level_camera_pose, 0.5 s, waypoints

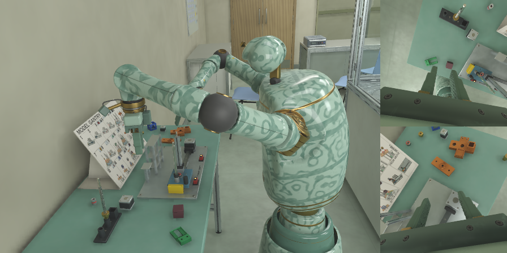R -75 539 1415, -30 83 46, 84 0 54, 60. L -185 405 865, -1 100 0, -3 0 100, 28. Base. Camera 704, -3 37 93, 100 8 0
R481635604470583546584500554060 L454601466499600500497500600028 B500500500

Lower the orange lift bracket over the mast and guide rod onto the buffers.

R476658648495588548599500510060
